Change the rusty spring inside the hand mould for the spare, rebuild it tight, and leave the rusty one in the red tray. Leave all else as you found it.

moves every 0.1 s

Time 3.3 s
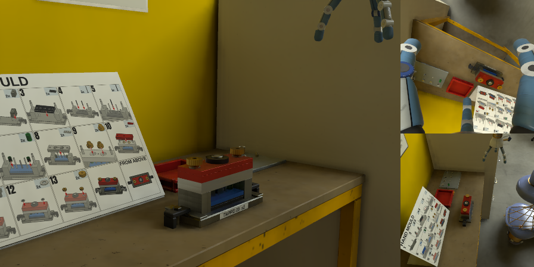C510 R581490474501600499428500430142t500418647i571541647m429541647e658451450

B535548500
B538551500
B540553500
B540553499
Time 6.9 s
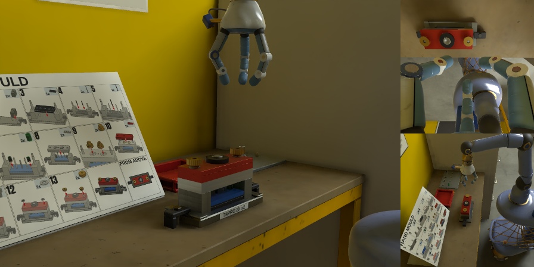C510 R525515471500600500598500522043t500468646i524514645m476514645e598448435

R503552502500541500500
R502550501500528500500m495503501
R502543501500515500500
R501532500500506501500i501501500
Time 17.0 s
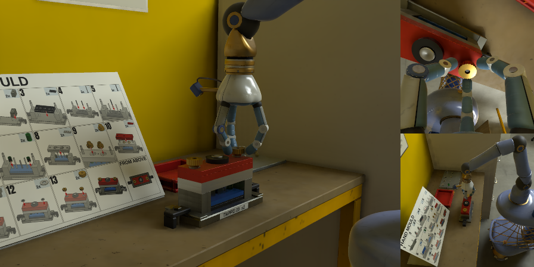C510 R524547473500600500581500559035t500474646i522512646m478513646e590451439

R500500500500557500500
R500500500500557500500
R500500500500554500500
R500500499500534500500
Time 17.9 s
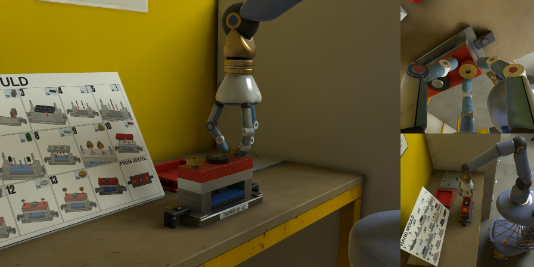C510 R524547473501600501598500478035t500474646i522512646m478513646e589451437

R500499500500498500500t500504500i496498500m504498500
R500499500500496500500
R500500500500494500500t500504500i496498500m504498500
R500500500500490500500t500504500i496498500m504498500
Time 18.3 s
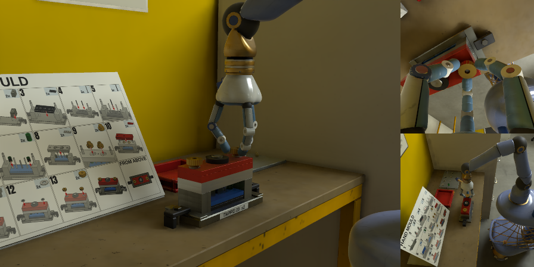C510 R524547473500600501599500483028t500478646i519511646m481511647e589451437

R500500500500481500500t500499500i499500500m501500500
R500500500500471500500t500503498i495496497m506497497
R500500500500459500500t500507496i490493494m511494494
R500500500500450500500t500510496i487491493m514493493
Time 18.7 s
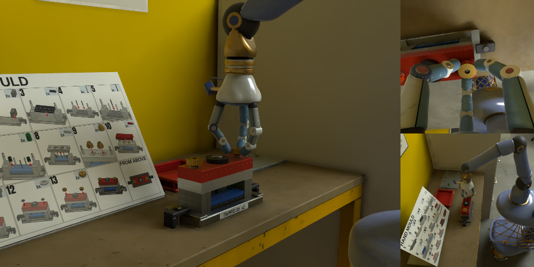C510 R524547473500600500596500527026t500479646i518511646m482509646e590451438

R500499500500446500500m514494494
R500499500501445499500
R500499500501446499500m513495494
R500499500500445500500
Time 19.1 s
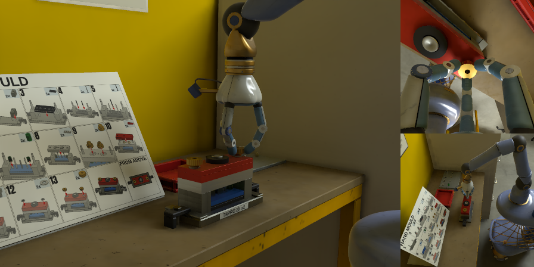C510 R524547473501600501546499589025t500480646i518511646m482510646e590451440

R500499500500445500500i488491494
R499499500500446499500
R499500500500445499500
R500500500500445500500
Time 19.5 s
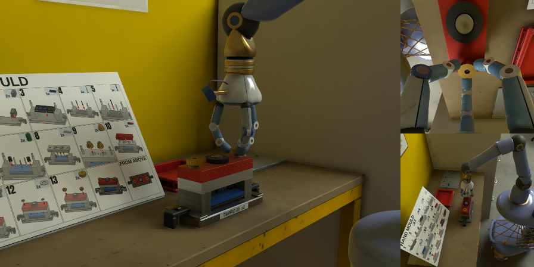C510 R524547473501600500463500593025t500480646i517510646m482510646e591451441

R500499500500446500500
R500499500501445499500
R500499500501445499500
R500499500500445499500
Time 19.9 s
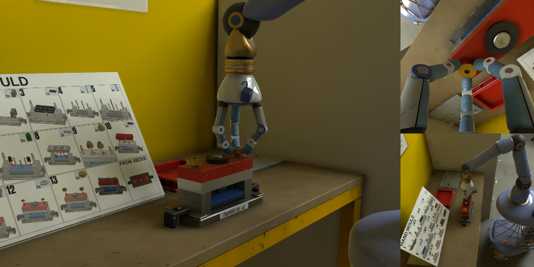C510 R524547473500600501406500535025t500480646i518510646m482510646e592451443

R500500500500446499500e503501508
R500500500500445500500
R500499500500446500500
R500499500501446499500
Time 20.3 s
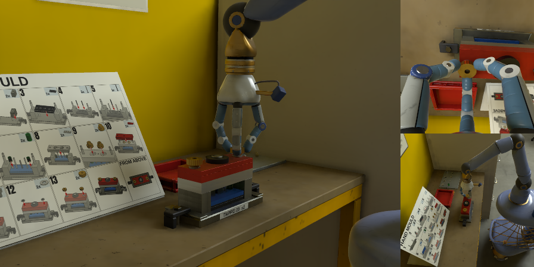C510 R524547473500600500411500454025t500480646i518510646m483510646e593451446

R500500500501445499500
R500500500500446499500
R500499500500445499500
R500499500500445500500
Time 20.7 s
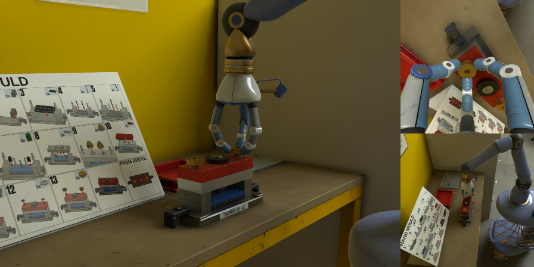C510 R524547473501600500475501403025t500480646i518510646m483510646e594451448

R500500500500446500500
R500500500501446500500
R500499500501445500500
R500499500500449499500
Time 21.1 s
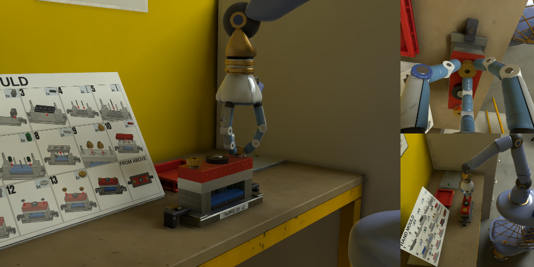C510 R524547472500600501555501416025t500480646i518509646m483510646e596452450

R500500500500469499500
R500500500500489500500
hold
Ri487493493m511493494
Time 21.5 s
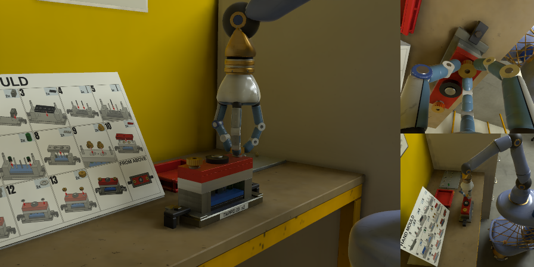C510 R524547472500600500576500435025t500480646i518510646m483510646e596452452

hold
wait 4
R500500500500503500500t500505498i493497497m506497497
R500500500500510500500t500499500i499500500m501500500
R500500500500529500500i501500500m499500500
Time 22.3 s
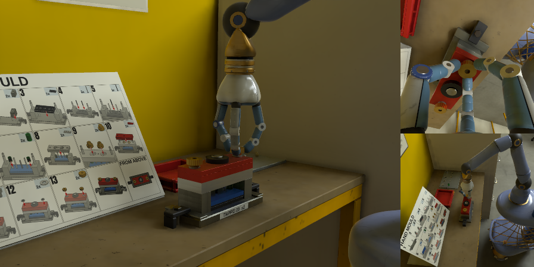C510 R524547472500600500571500430026t500479646i519510646m483511646e596452451

R500500500500547501500t500498500i501501500m498500500
R500500500500556501500t500498500i501502500m498500500
R500500500499558501500i501502500m498500500
R500500500499557501500
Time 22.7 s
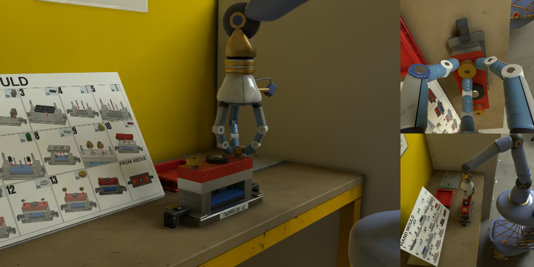C510 R524547472500600500500500400030t500477646i520511646m480511646e595451448

R500500500500557500500t500499500i502501500m498501500
R500499500500558500500t500498500
R500499500499557501500i501501500m498501500
R500500501499557501500
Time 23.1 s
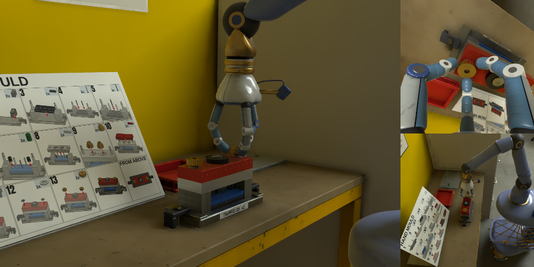C510 R524547472500600501423500436034t500475646i522512646m479512646e594451446

R500500500499558500500
R500500500500558500500
R500500500500557500500
R500500500500557501500
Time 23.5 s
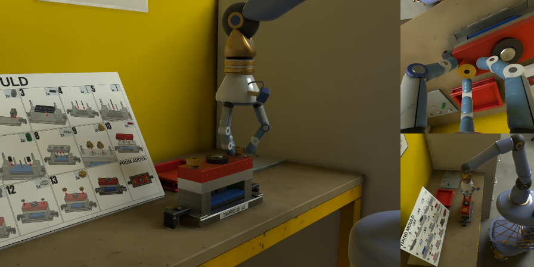C510 R524547473501600501402500520035t500474646i522513646m478512646e592451444

R500500500500557501500
R500499500499557501500
R500499500499558501500
R500500500500558501500
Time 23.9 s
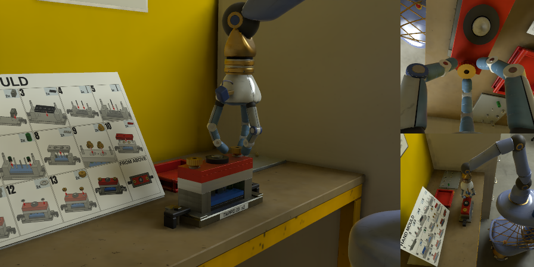C510 R524547473500600500453500588035t500474646i522513646m478512646e591451442

R501500500500557500500
R500500500500557500500
R500500500500557501500
R500500499500558501500
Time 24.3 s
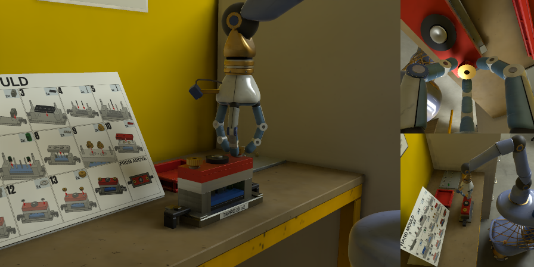C510 R524547473500600501538499593035t500474646i522513646m478512646e590451440

R500499500500558501500
R500500500500558501500
R500500500499557501500
R500500500499558501500
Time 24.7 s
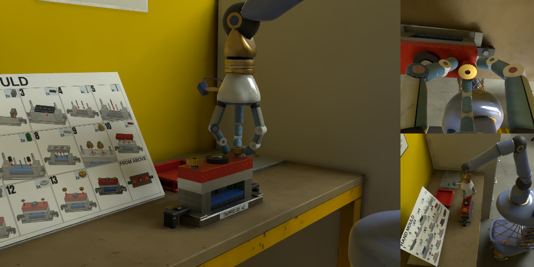C510 R524547473500600500596500529035t500474646i522513646m478512646e590451438

R500500500500553500500
R500499499500533500500
R500499500500511500500
hold
